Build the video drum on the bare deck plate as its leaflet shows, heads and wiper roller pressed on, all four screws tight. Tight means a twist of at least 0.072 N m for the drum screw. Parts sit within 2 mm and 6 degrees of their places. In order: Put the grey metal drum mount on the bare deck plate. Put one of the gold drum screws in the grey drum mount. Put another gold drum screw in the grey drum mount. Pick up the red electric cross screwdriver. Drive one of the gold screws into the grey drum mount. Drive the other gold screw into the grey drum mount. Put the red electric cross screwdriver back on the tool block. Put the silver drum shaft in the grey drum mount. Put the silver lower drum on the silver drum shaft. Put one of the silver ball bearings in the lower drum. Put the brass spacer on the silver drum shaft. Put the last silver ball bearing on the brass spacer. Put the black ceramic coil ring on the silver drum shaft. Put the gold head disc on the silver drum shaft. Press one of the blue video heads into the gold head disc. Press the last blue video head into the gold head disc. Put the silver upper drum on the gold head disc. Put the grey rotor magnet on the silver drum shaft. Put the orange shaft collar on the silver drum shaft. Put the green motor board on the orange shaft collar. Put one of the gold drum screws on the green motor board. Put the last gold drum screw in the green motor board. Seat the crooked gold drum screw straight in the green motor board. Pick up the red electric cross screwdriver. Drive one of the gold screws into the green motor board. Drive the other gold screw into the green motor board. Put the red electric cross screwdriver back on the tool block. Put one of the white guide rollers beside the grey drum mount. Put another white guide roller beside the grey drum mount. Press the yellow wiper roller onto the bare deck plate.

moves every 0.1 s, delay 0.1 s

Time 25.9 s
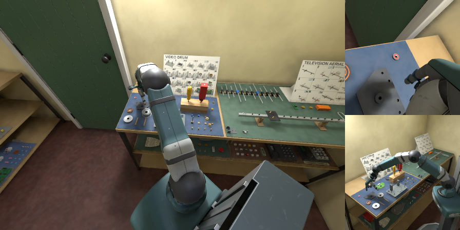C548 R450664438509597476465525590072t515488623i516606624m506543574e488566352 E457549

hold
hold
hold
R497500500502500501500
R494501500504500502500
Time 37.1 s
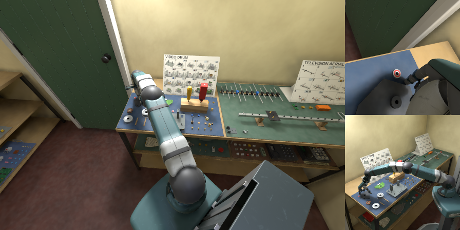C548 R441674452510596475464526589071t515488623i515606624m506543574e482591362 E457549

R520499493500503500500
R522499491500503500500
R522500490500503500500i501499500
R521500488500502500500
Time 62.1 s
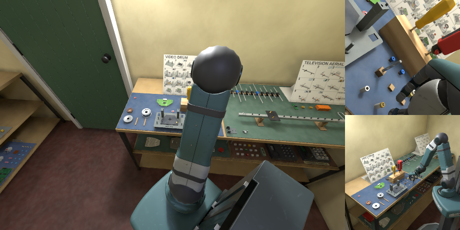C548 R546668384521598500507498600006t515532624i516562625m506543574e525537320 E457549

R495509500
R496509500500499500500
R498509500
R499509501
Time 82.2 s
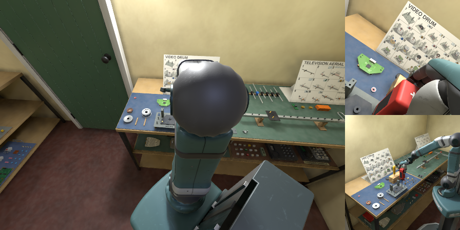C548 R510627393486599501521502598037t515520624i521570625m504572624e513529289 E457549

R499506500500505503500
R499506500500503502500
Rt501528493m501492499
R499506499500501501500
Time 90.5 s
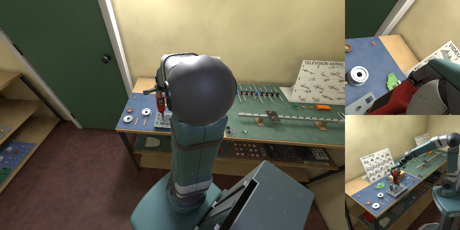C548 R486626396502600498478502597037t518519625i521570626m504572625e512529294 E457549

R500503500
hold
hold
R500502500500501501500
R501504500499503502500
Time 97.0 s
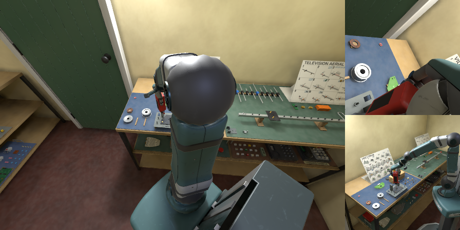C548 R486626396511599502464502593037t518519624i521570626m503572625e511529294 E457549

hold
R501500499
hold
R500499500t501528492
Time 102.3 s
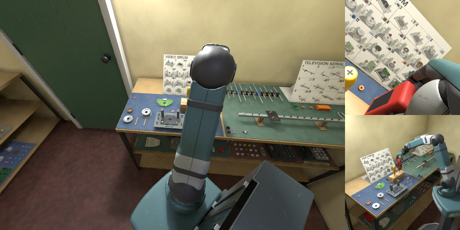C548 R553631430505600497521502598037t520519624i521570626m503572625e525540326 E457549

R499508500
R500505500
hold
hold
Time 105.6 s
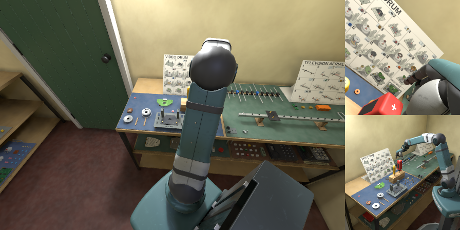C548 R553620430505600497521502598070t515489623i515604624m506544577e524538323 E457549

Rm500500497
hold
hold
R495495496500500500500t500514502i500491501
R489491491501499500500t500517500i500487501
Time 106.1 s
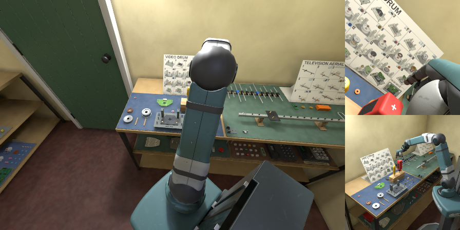C548 R553620430505600497521502598070t515488623i515603625m506544575e524538322 E457549

R482493485501499501500t500515497i500489500
R479499481501499501500t500511490i500495497
R479505479501499501500t501512484i500492488
R482509477501499501500t501511486i501489482
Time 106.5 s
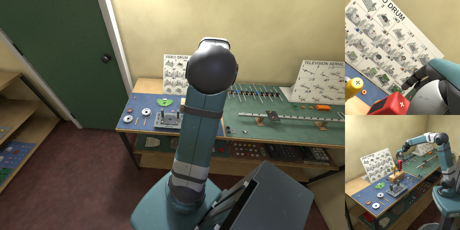C548 R545618424504600499520500598042t516509618i515589624m506544575e520534314 E457549

R485513477501500501500t501512491i501490485
R488516477501500501500t500510497i501491493
R492519478501501501500t501512499i501490498
R494521478t501508500i501488500
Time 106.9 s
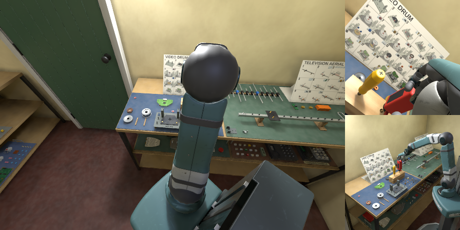C548 R539624414503600501520498598021t517523606i517574608m506544575e518532307 E457549

R497523479501502501500i501495500
R499524481t500502500i500495500
R500525483500502501500t499494500i500496499
R500527486500502501500t500501498i502489496m500500497
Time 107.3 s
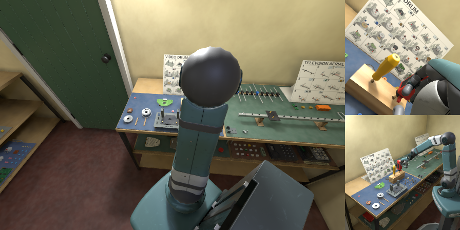C548 R538634405502600503522497598009t517530606i517565608m506544574e518531305 E457549

R501528488t500501500i500499500m501500500
R502529489500501500500t501507498i501495498m500500499
R502529491501501500500t500501501i499504502m500500502
R502530492501501500500
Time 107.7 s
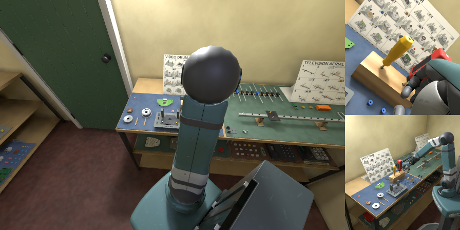C548 R538646400501600503524497597005t518532605i519559606m506543573e519533310 E457549

R501531494500501500500m500500501
R501529496
R501524498
R501517499
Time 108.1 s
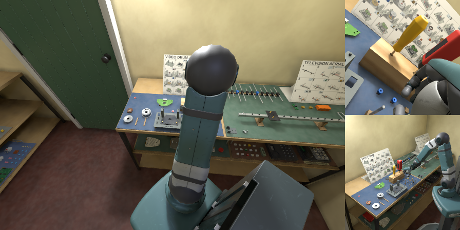C548 R539659398501600503525497597008t517531606i518563608m506543574e522536318 E457549

R500508500
R500502500
R500500500
hold
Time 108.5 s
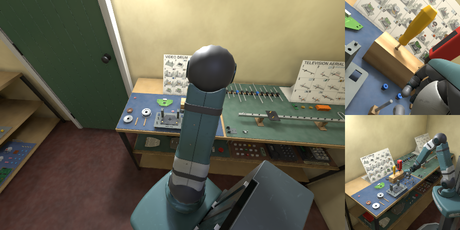C548 R539662398501600503525497597008t517531606i518563608m506543574e522537321 E457549

R499501500
R496505502
R494510503500499500500
R495514503500499500500
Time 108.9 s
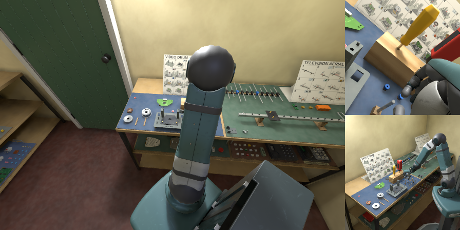C548 R538664398501600503524497597008t517531606i518563608m506543574e522538323 E457549

R498514501
R499511500
R500506500
hold
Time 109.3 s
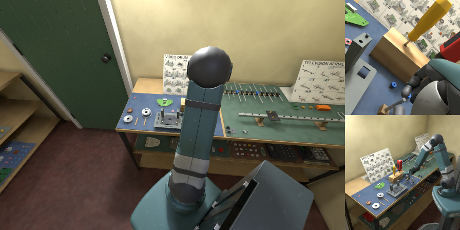C548 R537669399501600503524497597008t517531606i518563608m506543574e523540327 E457549

R500501500
Rt500505500i500495500
hold
Ri500495500
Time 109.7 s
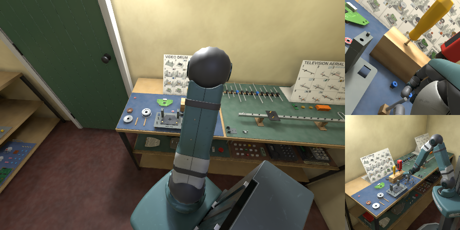C548 R537669399501600503524497597003t517534607i518560608m506543574e523540327 E457549

Ri500495500
Rt500501500i500495500
Rt500502500i501495500
Rt500502500i500495500
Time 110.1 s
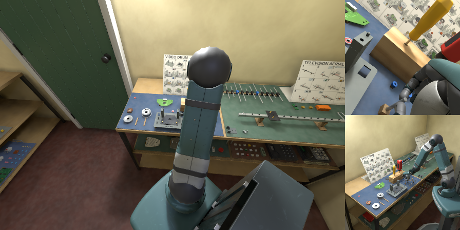C548 R537669399501600503524497597000t517536607i519555608m506543574e523540327 E457549

Rt500499499i500499499
Rt501502498i501497498m500500498
Rt501503497i501497497m500500497
Rm500500497
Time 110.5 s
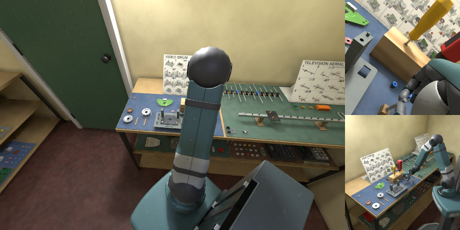C548 R537669399501600503524497597000t518536606i519553608m506543572e523540327 E457549

Rt500504498i500496498m500500497
Rt500504499m500500497
Rm500500497
Ri501496498m500500497
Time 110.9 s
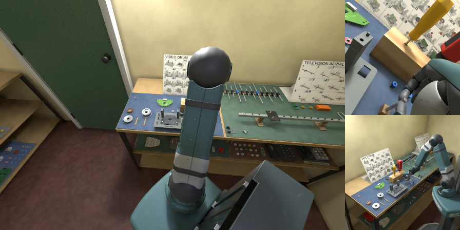C548 R537669399501600503524497597000t517536606i519553608m506544569e523540327 E457549

R500499500
R500497500m500500497
R500494500
R500488500m500500497
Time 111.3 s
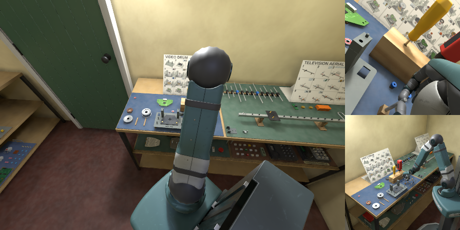C548 R537668399501600503524497597000t517536606i519553608m507544565e523540326 E457549

R498481499
R491475495500498500500
R482474492500496500500t501504498m500501499
R467481490500492500500
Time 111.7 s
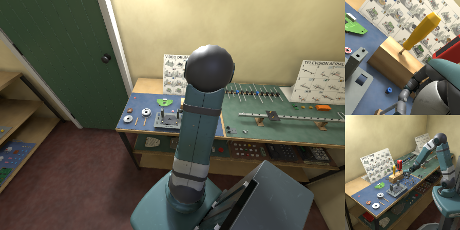C548 R533658397501600504521496598000t517536606i519553608m507544563e520535317 E457549

R454489490500488500500
R447497497500486500500
R446502506499487501500
R452505513499489501500
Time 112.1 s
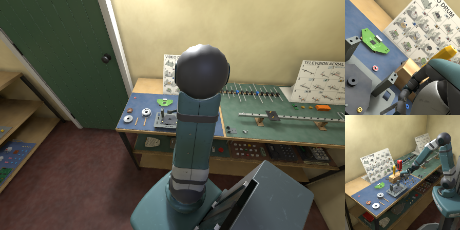C548 R514656396501600504503496600000t518537606i519553608m507545563e514533313 E457549

R460505516500490501500
R471505514500493500500
R481504511500496501500
R489502506
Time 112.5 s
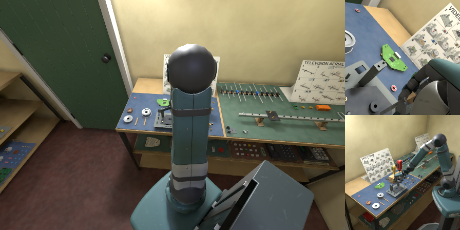C548 R502658402500600503493497600000t518537606i519553608m507545563e511536319 E457549

hold
hold
hold
hold
hold
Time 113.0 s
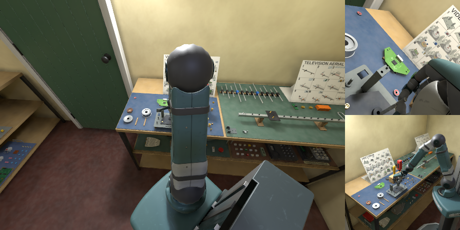C548 R500658402500600503492497600000t518537606i519553608m507545563e511536319 E457549

R499501500501499500500
R499501500502499500500
R499502500
R499502499501500500500
R499502499502500500500
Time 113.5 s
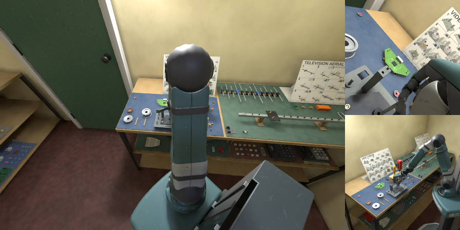C548 R500659402500600505492495600000t518537606i519553608m507545563e510536320 E457549

hold
R499501500501500500500
R499501501501500500500
R500502500
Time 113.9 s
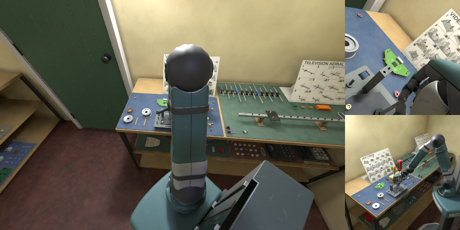C548 R499659402499600507491493599000t518537606i519553608m507545563e510536320 E457549

R500503500
R500503500
R500503500
R500502500
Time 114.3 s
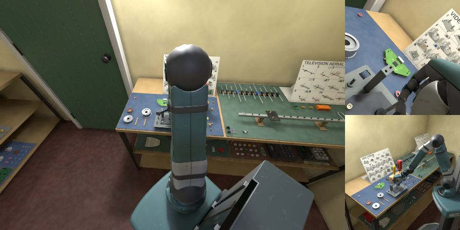C548 R499660402499600508491492599000t518537606i519553608m507545563e510537321 E457549

hold
hold
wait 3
R500502500
R500505500
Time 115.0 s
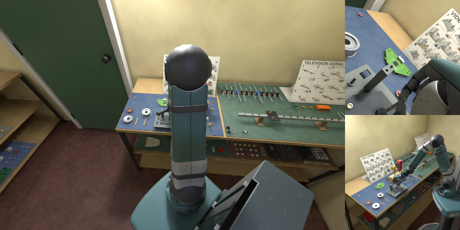C548 R499661402499600508491492599000t518537606i519553608m507545563e510537322 E457549

R500506500
R500506500
hold
hold
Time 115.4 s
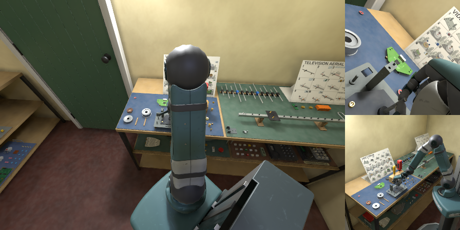C548 R499663402499600508491492599000t518537606i519553608m507545563e510538324 E457549

hold
hold
hold
Rt500502500i500497499
Rt500501500i500499500
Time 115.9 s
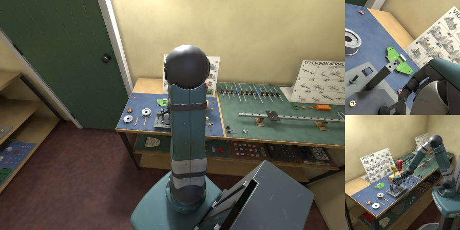C548 R499663402499600508491492599000t518536606i519553608m507545563e510538324 E457549

Rt500498500i500502500
Rt500496500i500504499
Rt500492501i499510499m500499502
Rm500499506
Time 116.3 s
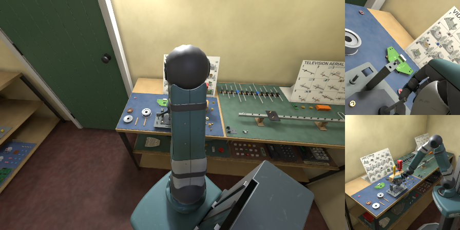C548 R499663402499600508491492599004t518532606i519558607m507544563e510538324 E457549

Rt500498500m500498507
Rm500500506
R500496500m500501505
R500488500t500501500m500501504
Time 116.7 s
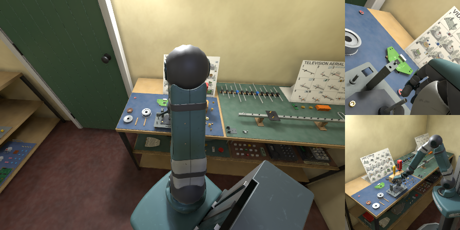C548 R499663402499600508491492599008t518530606i518564607m507543571e510538323 E457549

R497481501500499500500t499490501i498511500
R491478503500498500500t497484507i497521510
R484481507499496500500t498480515i498524518
R477490510499495500500t499480515
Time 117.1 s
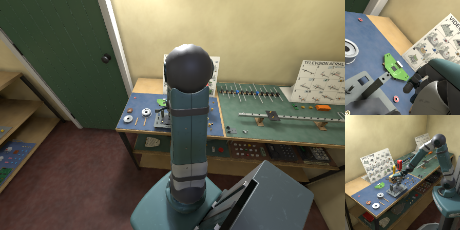C548 R496654404499600507488493599034t516515615i515584619m507544574e510535318 E457549

R472499512499494500500t501487510
R471505512498494500500t501494503i500502501
R471508512498494500500t501498501
R471510512499494500500t500498500
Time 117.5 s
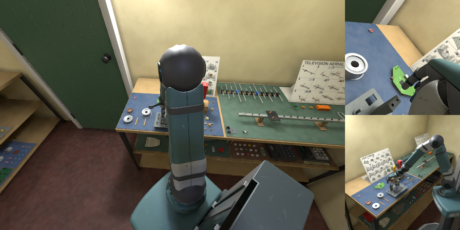C548 R484656409499600505480495598050t516503624i515592625m507544574e506538323 E457549

R471512511499495500500t499498500
R472512511499495500500
R472513511499495500500t499500500
R473514510499496500500
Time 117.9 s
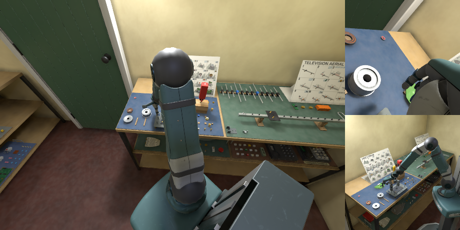C548 R473661414500600503472497596052t515501624i515592625m507544574e501543331 E457549

R473515510499496500500
R474515510499496500500
R477514509500496500500
R482512506500497500500
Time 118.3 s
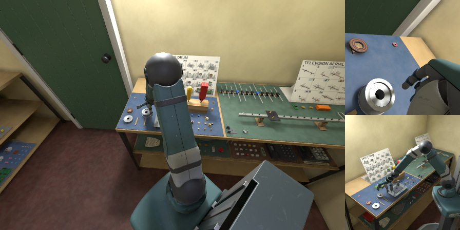C548 R462667418500600501466499594052t515501624i515592625m507544574e495549337 E457549

R489508504
R495503502
hold
hold
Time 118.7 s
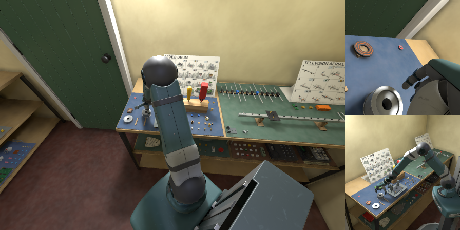C548 R460669420500600501465499594052t515501624i515592625m507544574e493551339 E457549

hold
R496503499500499500500
R492507498500498500500
R493513499
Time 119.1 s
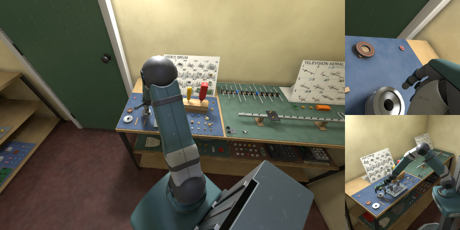C548 R458671419500600501464499593052t515501624i515592625m507544574e492551340 E457549

R498516500
R500513500
R500507500
R500504500
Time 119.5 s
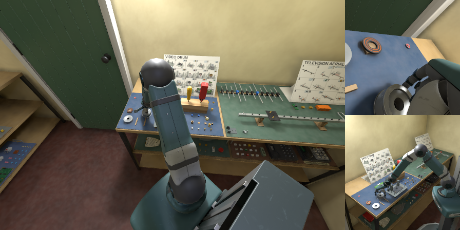C548 R457676419500600501464499593052t515501624i515592625m507544574e491554343 E457549

hold
hold
Rt500503499i500496497
Rt500505496i500495495
Rt500506494i500494492
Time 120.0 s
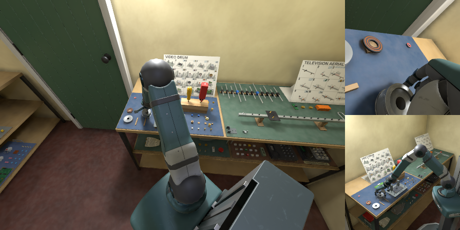C548 R457677419500600501464499593048t515503624i515589624m507544574e491555343 E457549

Rt500505493i500496492
Rt500504493i500496492
Rt500505491i500496493
Rt500505493i500500501
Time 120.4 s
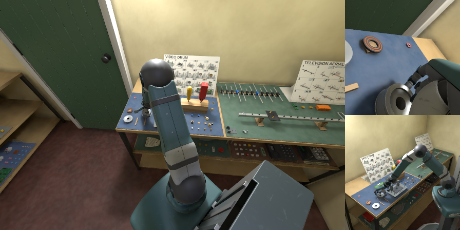C548 R457677419500600501464499593039t515510615i515583614m507544574e491555343 E457549

Rt500504501i500496502
Rt500506504i501490501m500500497
Rt500509503i501486498
Rt500511500m500500497
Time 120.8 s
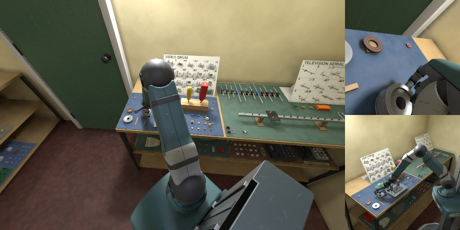C548 R457676419500600501464499593037t515511615i515582615m507544572e491555343 E457549

Rt501511498i502489497m500500497
Ri502489497m500500497
Rm500500497
Rm500500497
hold
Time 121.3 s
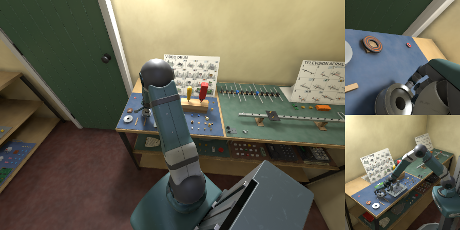C548 R457677419500600501464499593036t516512614i515581614m507544567e491555343 E457549

R500499500t500511499m500500497
R500498500
R500495500
R500492500m500501498
R501486499
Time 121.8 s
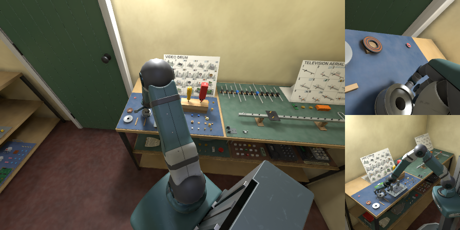C548 R457675419500600501464499593036t515511615i515581614m507544564e491554342 E457549

R502480499
R507471497500501500500
R513465495500502500500
R521463491500504500500
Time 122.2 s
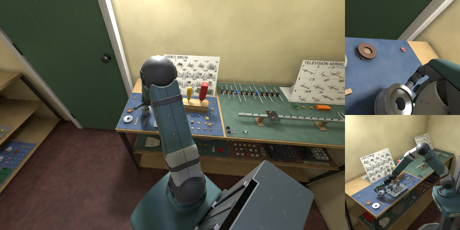C548 R459666418500600501465499594037t515511615i515581614m507545563e495547335 E457549

R528464488500505500500
R534468486499506500500
R538473485499506500500
R542480484500507499500
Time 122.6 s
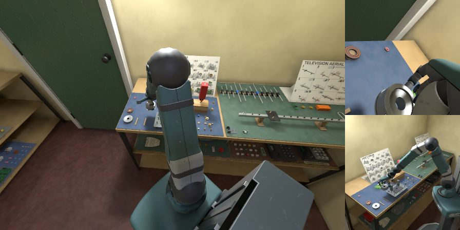C548 R472651413499600501472499596037t515511615i516581614m507545563e503538322 E457549

R545486483500508500500
R546493482499509500500
R545500483499509500500
R537511487500508499500
